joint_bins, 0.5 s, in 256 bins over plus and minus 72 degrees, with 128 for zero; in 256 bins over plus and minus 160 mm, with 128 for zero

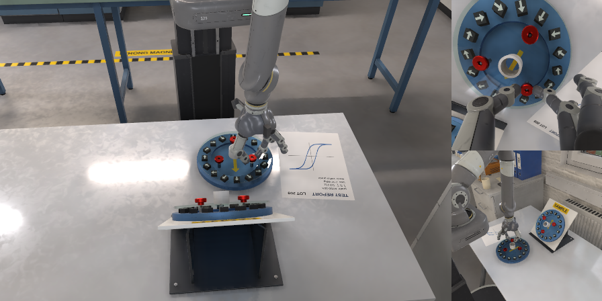R joints -12 56 0 132 5 -10 -99, 378 69 797, 0 0 -100, -35 94 0, 21, tips 0 -23 175, 30 99 174, 0 21 178, -30 100 175. Torso joints 900. Base. Camera 1176 -184 1600, -71 15 -69, 20 98 1

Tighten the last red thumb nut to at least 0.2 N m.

130 128 130 128 142 128 139 10 128 128 128 128 127 128 128 128 128 128 127 128 129 128 128 128
